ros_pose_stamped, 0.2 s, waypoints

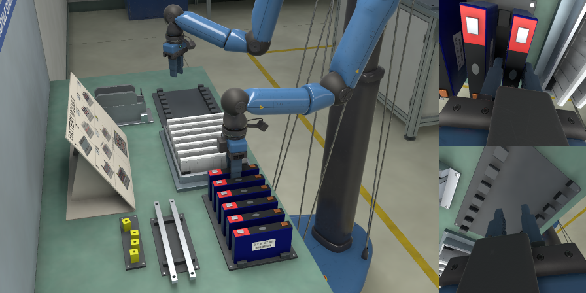R 333 -499 118, 0 0 -100, -92 -40 0, 28. L 516 128 78, 0 0 -100, -35 -94 0, 33. Base. Camera 1218 1067 895, -48 -70 -53, -82 57 0
right_pose: {position: {x: 0.3333, y: -0.4987, z: 0.1176}, orientation: {x: 0.836, y: -0.549, z: -0.001, w: 0.001}}
right_gripper: {position: 0.0278}
left_pose: {position: {x: 0.5160, y: 0.1277, z: 0.0780}, orientation: {x: -0.984, y: 0.180, z: 0.000, w: 0.001}}
left_gripper: {position: 0.0326}
base: {forward: 0.0000, left: 0.0000, turn_left: 0.000}

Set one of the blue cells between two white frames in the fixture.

right_pose: {position: {x: 0.3336, y: -0.4987, z: 0.1175}, orientation: {x: 0.836, y: -0.549, z: -0.001, w: 0.001}}
left_pose: {position: {x: 0.5162, y: 0.1276, z: 0.0787}, orientation: {x: -0.984, y: 0.179, z: 0.000, w: 0.001}}
left_gripper: {position: 0.0146}
